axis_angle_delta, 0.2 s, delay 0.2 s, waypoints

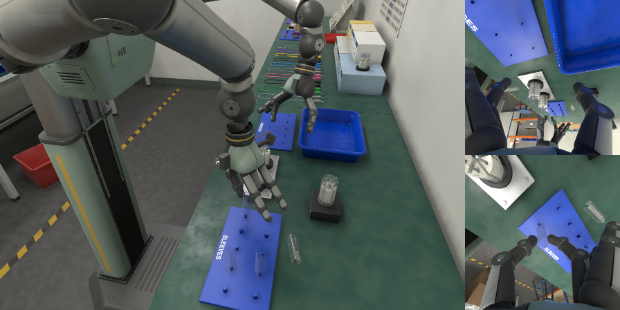R 453 -164 84, 9 -6 -99, 81 -57 10, 15, tips 0 -18 145, 23 99 133, 0 15 147, -23 93 137. L 529 165 107, -15 -34 -93, 92 -39 0, 105, tips 0 62 145, 23 -102 129, 0 -61 147, -23 -102 129. Base. Camera 560 -671 568, -21 79 -58, 97 24 -3

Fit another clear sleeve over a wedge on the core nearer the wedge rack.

right position: -0.1 0.0 1.4; gripper: 0.1; thumb: 0.0 0.2 -0.1; index: 0.0 0.1 -0.1; middle: 0.0 -0.4 -0.1; ring: 0.0 0.4 -0.4
left position: 0.0 0.0 0.0; gripper: 10.6; thumb: 0.0 0.0 0.0; index: 0.0 0.0 0.0; middle: 0.0 -0.1 0.0; ring: 0.0 0.0 0.0
base: 0.0 0.0 0.0
